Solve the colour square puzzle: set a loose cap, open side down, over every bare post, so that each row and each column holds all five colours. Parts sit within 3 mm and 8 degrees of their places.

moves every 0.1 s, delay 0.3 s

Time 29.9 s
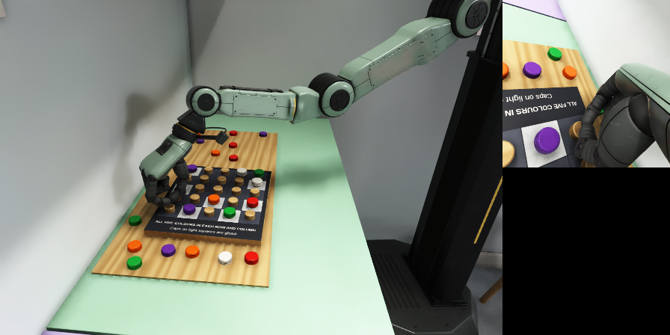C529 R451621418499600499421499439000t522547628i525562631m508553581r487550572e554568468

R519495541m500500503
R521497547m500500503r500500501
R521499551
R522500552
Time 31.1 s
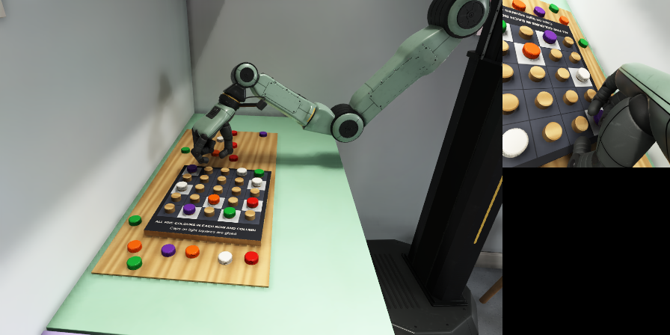C529 R474618471498600499421498439021t522528629i523584630m508553589r487548580e574599495

R512512528
R508514519
R504513511
R502509504
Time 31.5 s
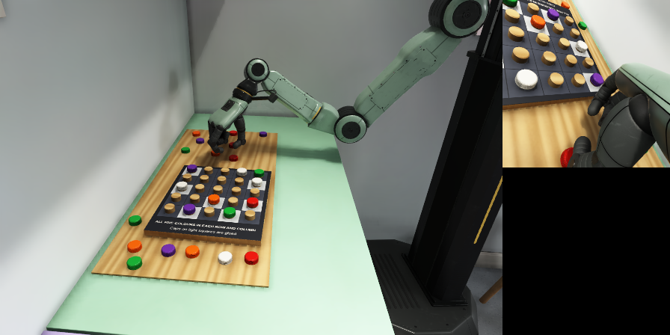C529 R483620490499600499421498438021t522528629i523584630m508553589r487548580e581603504

R500504501
R500501500
R500500500
hold
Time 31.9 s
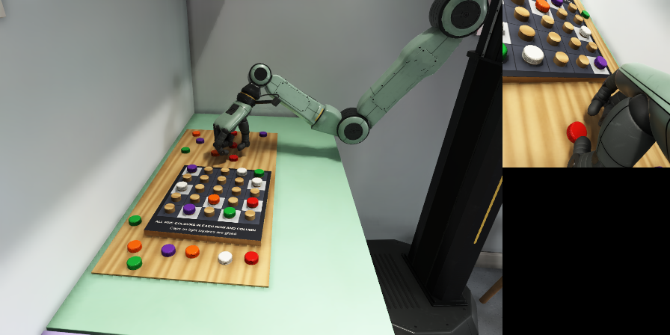C529 R486625495500600499422499438021t522528629i523584630m508553589r487548580e584605506

R500501500
R500505500
R500509500
R501512500
R501512500t500502500i500499500
R500509500t500505500i500495500
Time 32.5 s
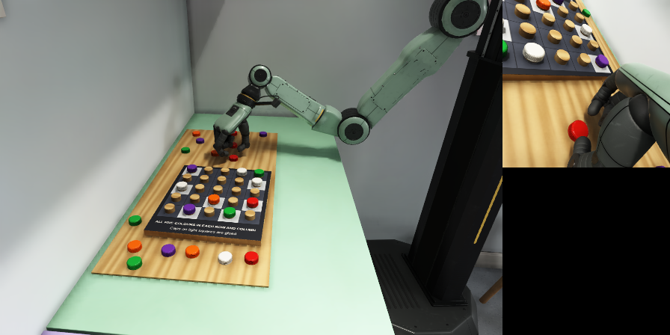C529 R486627496500600499422499438021t522528629i523584630m508553589r487548580e584605506

R500506500
Ri500495500
Rt500502500i500496501
Ri500496501
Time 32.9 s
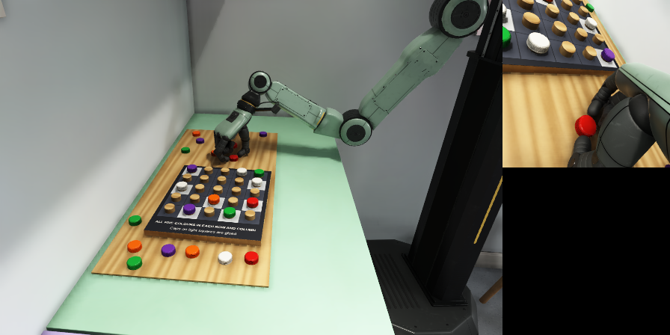C529 R486632496500600499421499438018t522530629i523582630m508553589r487548580e586607506

Rt500499500i500499500m500500499r500500499
R501500501t500500499i500498499m500500496r500500497
R501496501r500500496
R500491500t501503499i501497499m500500496
R500487500m500500496r500500497
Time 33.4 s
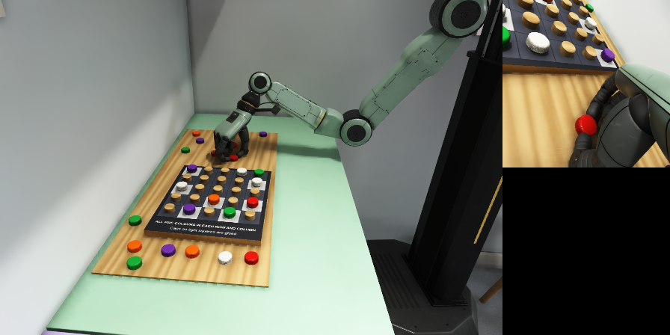C529 R486632495499600499421499438014t522532629i523579630m508553589r487548579e586607506

R500488500m500500496r500500497
R500491500m500500496r500501497
Ri500497499
Rr500501498
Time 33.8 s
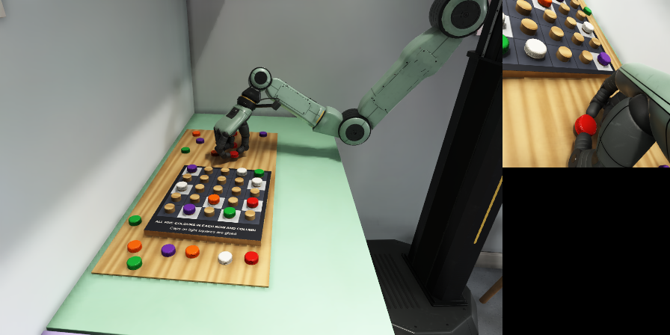C529 R486628496500600499421499438013t523533628i524578630m508553583r487548575e585606506

hold
hold
R499494499
R498488495
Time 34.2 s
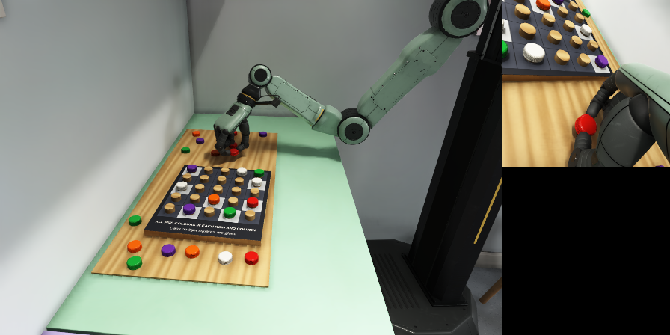C529 R486626496500600499421499438013t523533629i523578630m508553580r487550572e584605506

R494485484
R488485472
R482489460
R478493453
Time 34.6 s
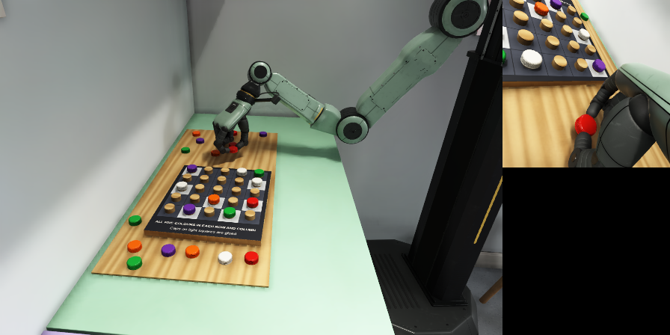C529 R485623494500600499421499438013t523533629i523578630m508553580r487550571e583605506

R478497451
R478498450
R478498450
R477499451
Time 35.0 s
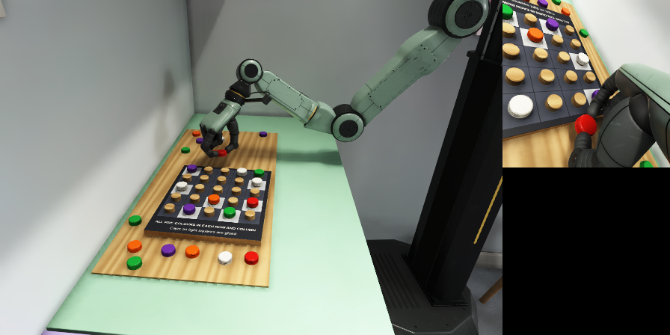C529 R477619476500600499422500438013t523533629i523578630m508553580r487550571e576600499

R477499451
R478499450
R478500451
R478501452
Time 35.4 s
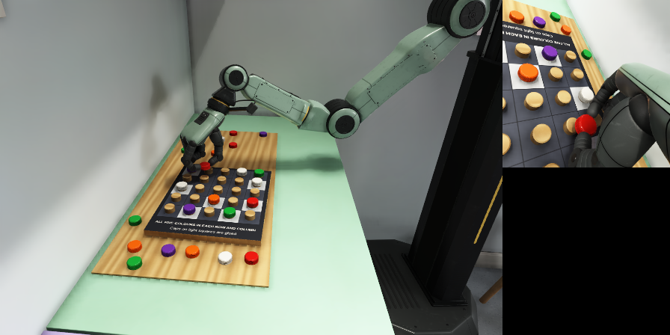C529 R466618454501600499422500438013t523533629i523578630m508553580r487550571e568592489

R480502455
R483503460500501502500
R486504469
R488505477
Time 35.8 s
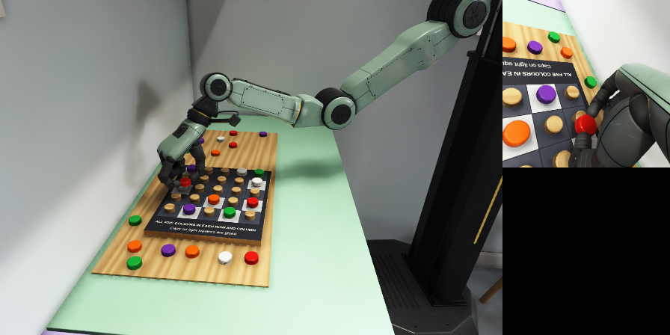C529 R457618432501600500422501438013t523533629i523578630m508553580r487550571e559581477

R492507486
R496507494
hold
hold
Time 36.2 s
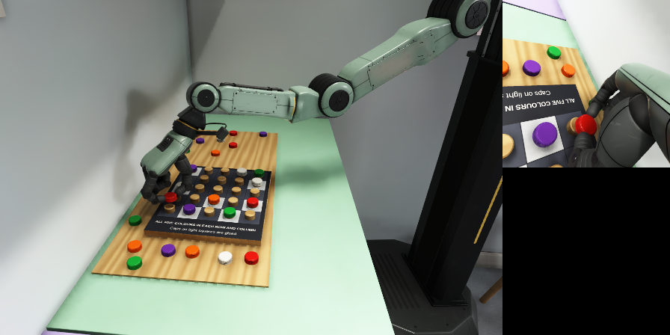C529 R451620419500600500421500438013t523533629i523578630m508553580r487550571e554569469

R500500500
hold
hold
R500501500
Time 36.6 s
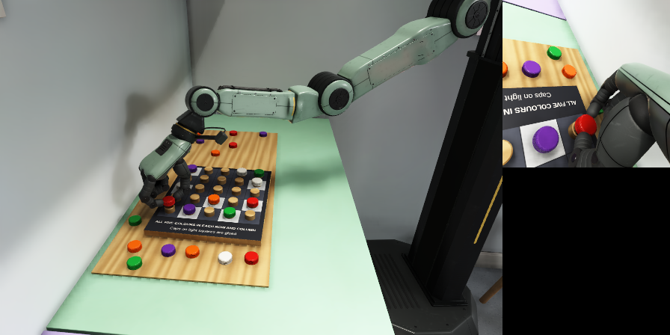C529 R450622418500600500421499439013t523533629i523578630m508553580r487550571e553567468

R500503499
R500505499
R500506500
R501506500
R501506500
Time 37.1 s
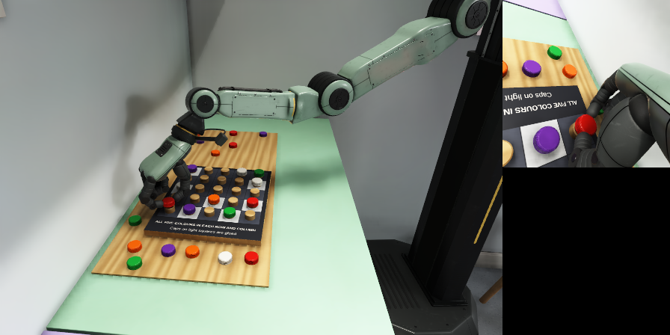C529 R450623418499600500421499439013t523533629i523578630m508553580r487550571e553567468

R500506500
R500505500
R500503500
Rt499502499
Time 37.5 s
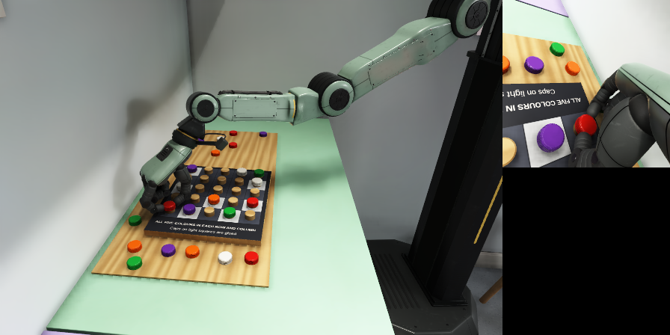C529 R450626418499600500421499439013t523533629i523578630m508553580r487550571e553568468

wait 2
Rt499501500i500498500
Rt501500500i500499500
Rt500499500i500501500
hold
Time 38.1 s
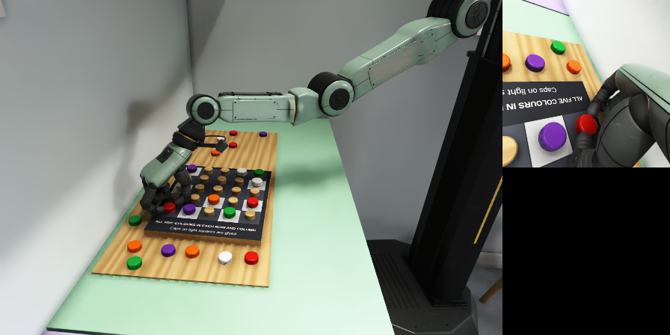C529 R450626418499600499421499439012t522534628i523578630m508553580r487550571e553567468

Rt500498500i500501500
Rt500498500i500502500
Rt500497500i499503500
Rt500498500i500502500m500500501r500500501
R500498500
R500495501
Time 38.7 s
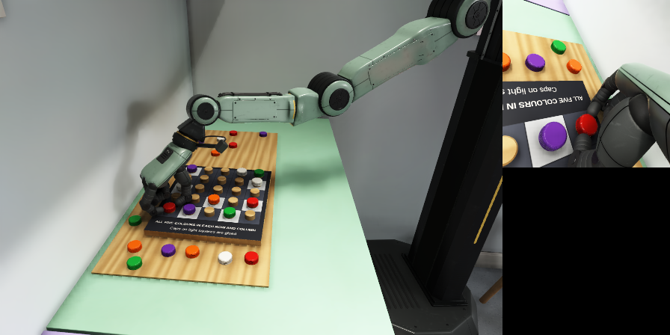C529 R450627418499600500421499439016t523531629i523580630m508553580r487550571e553568468

R500492501m500500501
R500489500m500499504r500499504
R503488505t500498500i500502500m500499506r500499506
R508490516m500500506r500499506
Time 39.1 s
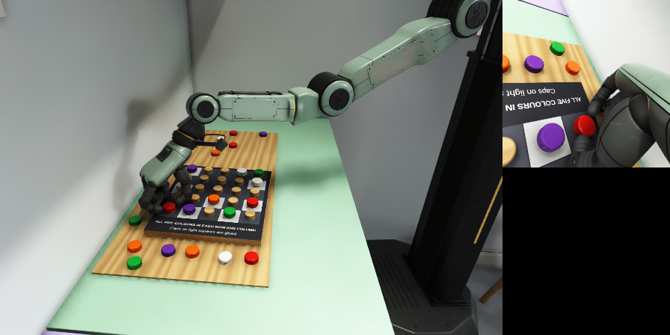C529 R450625418499600500421499439018t523530628i523582630m508553581r487550572e553567468

R514494528t500499500m500500504
R517494536m500500503r500500502
R518495541
R520497545
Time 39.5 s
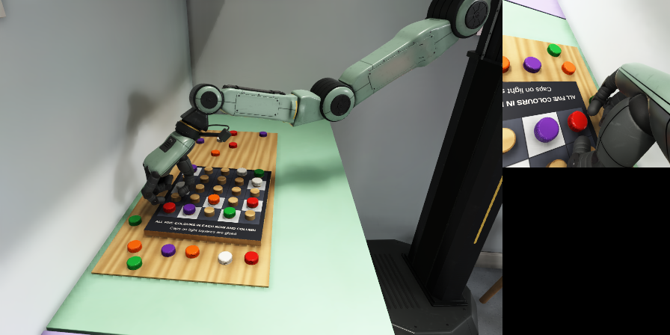C529 R453621422499600500421499439020t522528628i523584630m508552587r487548578e555572470

R523499548
R524500549
R523501549
R522501549
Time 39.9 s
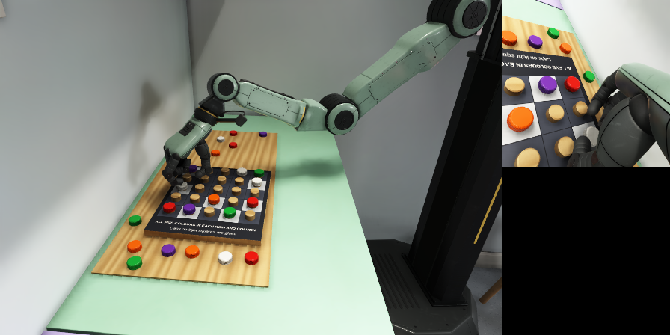C529 R461618441498600499421498439020t522528628i523584630m508552590r487548579e563586480

R522501549
R522501550
R523500550
R523500550
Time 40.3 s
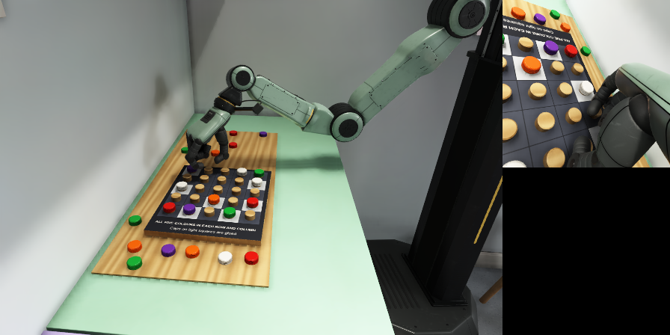C529 R472618463498600499421498439020t522528628i523584630m508552590r487548580e571596490

R523501550
R524501550
R524501550
R523501550
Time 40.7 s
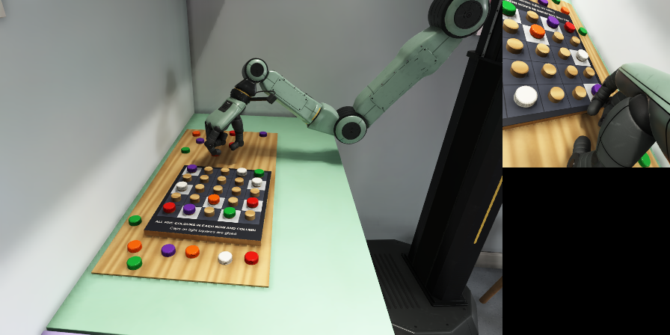C529 R481618482498600499421498439020t522528628i523584630m508552590r487548580e579602500

R522501550
R522502550
R523503550500499499500
R523506549
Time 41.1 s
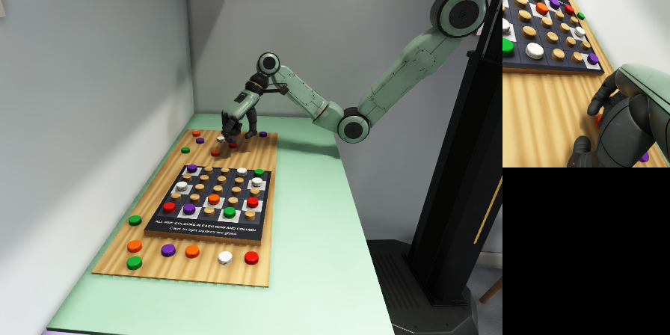C529 R493618506498600499421498439020t522528628i523584630m508552590r487548580e585606510

R522508547
R519510543
R516511537
R513510528
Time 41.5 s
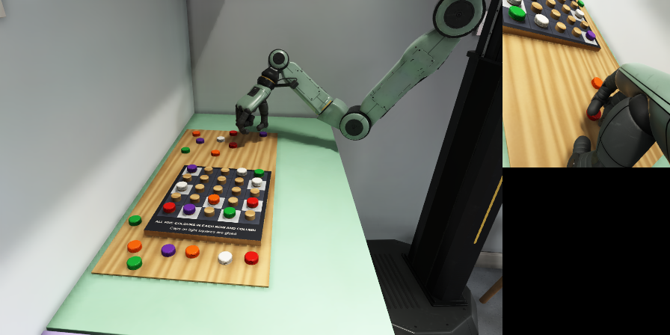C529 R503620528499600499422498438020t522528628i523584630m508552590r487548580e591607518

R510508521
R507506514
R504504508
hold
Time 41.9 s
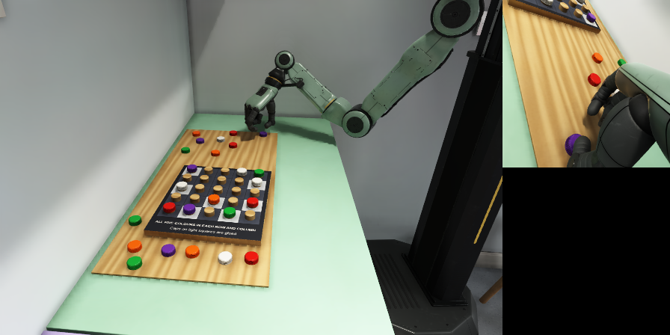C529 R510625543499600499422498438020t522528628i523584630m508552590r487548580e595608525

hold
R500500500
R500504500
R500509499
R500512499
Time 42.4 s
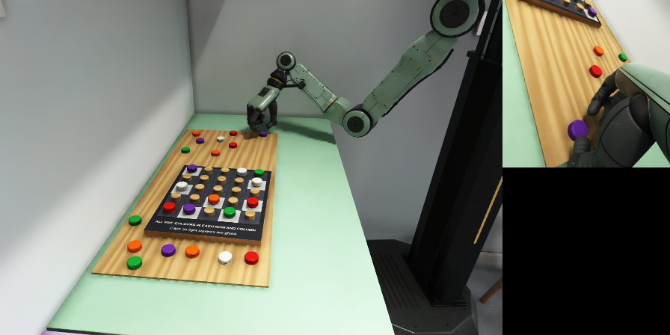C529 R511626546499600499422499438020t522528628i523584630m508552590r487548580e596608526

R500511500t500501500i500498500
R500509500t500505500i500495500
R500506500
Ri500495500
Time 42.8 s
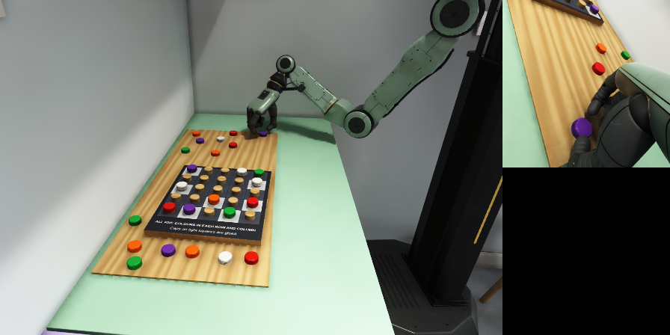C529 R511629546499600499422499438020t522528628i523584630m508552590r487548580e597609525

Rt500502500i501496500
Rt500497500i500500501
Rt500499499i500499499m500500498r500500498
R501499500t500500499m500499496r500500496
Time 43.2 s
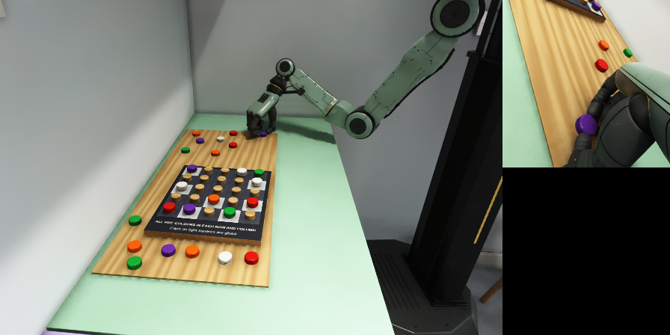C529 R511632546499600499422499438014t523533629i523580630m508552590r487548580e598609525

R501495500t500503499i500497499
R500490500t500502500m500500496r500500496
R500488500m500500496r500500497
R500489500t500502500i500497500r500501497
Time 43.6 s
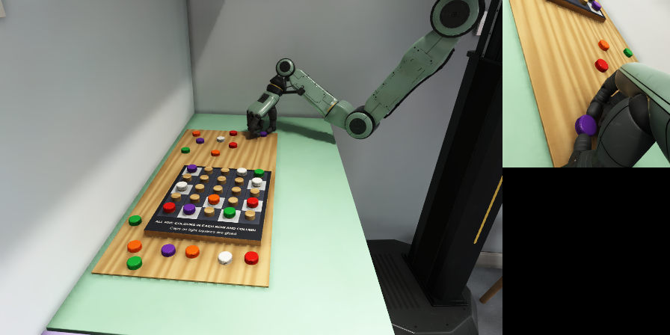C529 R511632546499600499422499438015t522531628i523579630m508552588r487549578e598609525

R500491500m500501497r500501498
R500495500r500501498
Rt500502499m500501498
hold
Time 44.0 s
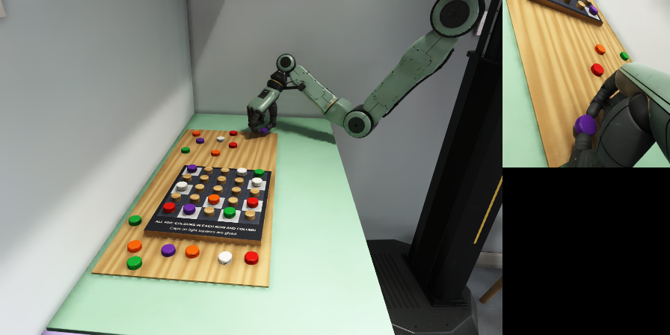C529 R511627546499600499422499438013t522533628i523578630m508551583r487549573e597608526

hold
R498497495
R496495489
R493491478
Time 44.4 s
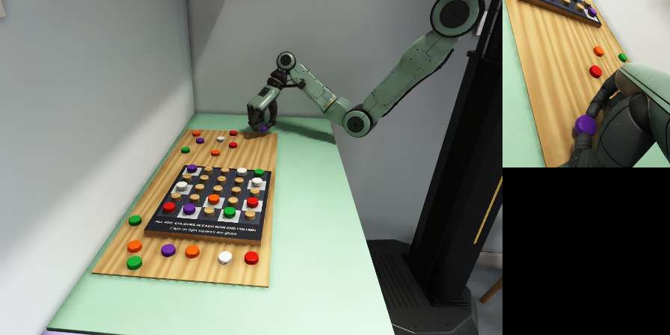C529 R511626546499600499422499438013t522533629i523578631m508553580r487550571e596608526

R489488467
R486489458
R485490453
R484493450
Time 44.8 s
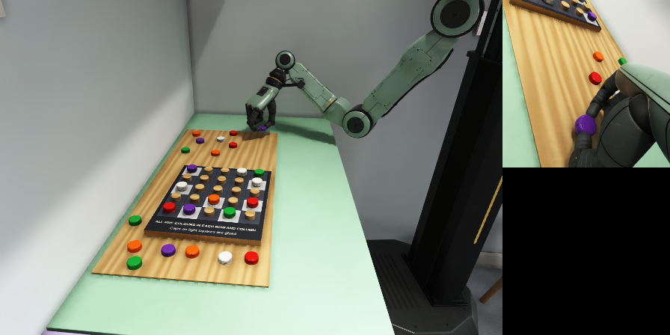C529 R510625542499600499422499438013t522533629i523578631m508553580r487550571e595608524

R483494449
R483496448
R483498448
R484500448
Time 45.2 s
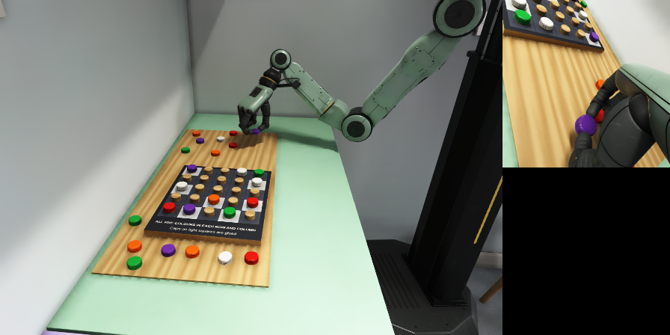C529 R503619520500600500422499438013t522533629i523578631m508553580r487550571e591608516

R483500449
R483500450
R483499450
R483499450
